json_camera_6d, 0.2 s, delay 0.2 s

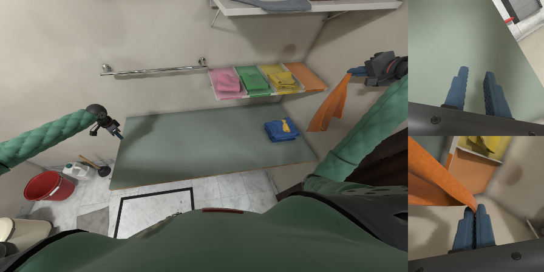R 629 -271 576, -8 -36 93, -66 -68 -32, 3. L -531 1 857, 5 57 82, -75 -52 41, 22. Base. Head -9 54. Camera 1602, 0 -58 -82
{"right": {"position": [0.629, -0.271, 0.576], "rotation": [-0.750, 0.637, 0.179, -0.656, -0.683, -0.321], "gripper": 0.003}, "left": {"position": [-0.531, 0.001, 0.857], "rotation": [-0.663, 0.634, -0.398, -0.747, -0.524, 0.409], "gripper": 0.022}, "base": [0.000, 0.000, 0.000], "head": [-0.151, 0.949]}

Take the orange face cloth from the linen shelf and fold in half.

{"right": {"position": [0.628, -0.272, 0.577], "rotation": [-0.750, 0.637, 0.178, -0.656, -0.683, -0.322], "gripper": 0.001}, "left": {"position": [-0.531, 0.001, 0.858], "rotation": [-0.663, 0.634, -0.398, -0.747, -0.523, 0.410], "gripper": 0.022}, "base": [0.000, 0.000, 0.000], "head": [-0.152, 0.947]}
